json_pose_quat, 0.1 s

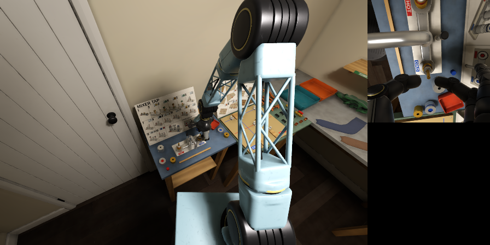R 592 99 92, 6 4 -100, 93 35 7, 26, tips 0 -27 158, 30 105 171, 0 22 161, -30 109 169. Base. Camera 16 205 906, 64 1 -77, 1 -100 0
{"arm": {"position": [0.592, 0.099, 0.092], "rotation": [0.016, 0.570, 0.821, 0.034], "gripper": 0.026, "thumb": [0.000, -0.027, 0.158], "index": [0.030, 0.105, 0.171], "middle": [0.000, 0.022, 0.161], "ring": [-0.030, 0.109, 0.169]}, "base": [0.000, 0.000, 0.000]}

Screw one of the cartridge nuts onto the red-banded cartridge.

{"arm": {"position": [0.598, 0.098, 0.111], "rotation": [0.015, 0.560, 0.827, 0.034], "gripper": 0.033, "thumb": [0.000, -0.030, 0.157], "index": [0.030, 0.122, 0.160], "middle": [0.000, 0.026, 0.160], "ring": [-0.030, 0.121, 0.161]}}
